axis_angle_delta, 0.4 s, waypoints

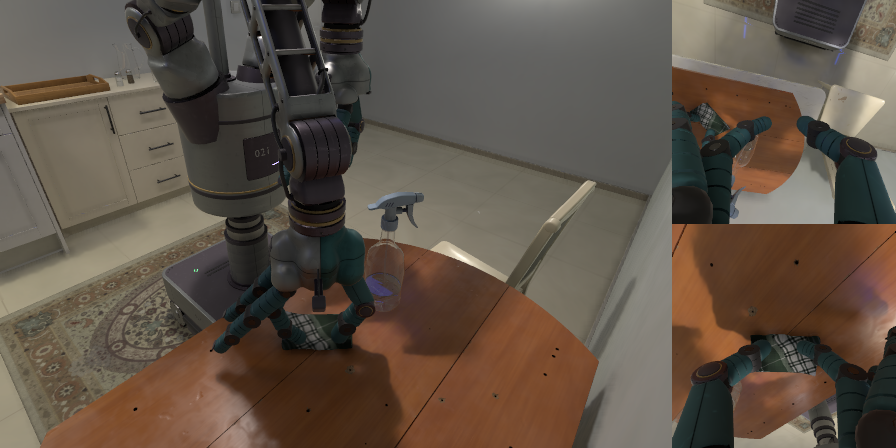R 777 -377 821, 0 0 -100, -70 -71 0, 44, tips 0 -37 232, 37 164 207, 0 35 234, -37 161 210. L 583 -111 1013, 0 0 -100, -24 97 0, 43, tips 0 37 232, 37 -161 210, 0 -34 234, -37 -161 209. Camera 1115 -720 1354, -56 64 -53, 74 67 2

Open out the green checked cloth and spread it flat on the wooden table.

right position: -5.0 -2.4 0.1; rotation: -0.08 0.37 -0.93 2.8; gripper: 4.4; thumb: 0.0 0.1 0.0; index: 0.0 0.0 0.0; middle: 0.0 0.0 0.0; ring: 0.0 0.4 -0.4
left position: 0.0 -0.6 -0.1; rotation: -0.79 -0.54 -0.29 0.1; gripper: 4.4; thumb: 0.0 0.1 0.0; index: 0.0 -0.4 -0.4; middle: 0.0 0.0 0.0; ring: 0.0 -0.4 -0.4
